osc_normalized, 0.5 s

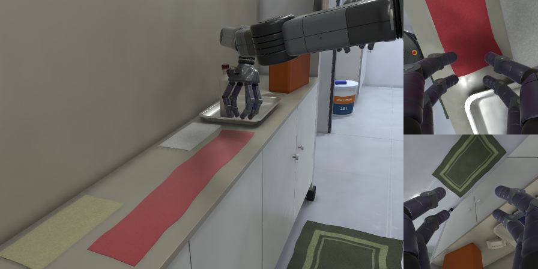R 644 -40 1123, 0 0 -100, 0 100 0, 79, tips 22 -49 176, 22 49 176, -22 49 176, -22 -49 176. L 696 399 921, -17 23 -96, 90 43 -5, 43, tips 22 32 176, 22 -31 176, -22 -31 176, -22 32 176. Camera -434 884 1320, 89 -26 -36, -31 -95 -7

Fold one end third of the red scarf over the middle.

[0.000, 0.001, 0.000, 0.000, 0.000, 0.000, -0.06, 0.000, 0.000, 0.000, 0.000, 0.000, 0.000, 0.000, 0.000, 0.000, 0.000, 0.000, 0.000, -0.043, 0.049, -0.006, -0.137, 0.000, -0.529, 0.42, 0.000, 0.000, 0.000, 0.000, 0.000, 0.000, 0.000, 0.000, 0.000, 0.000, 0.000, 0.000]
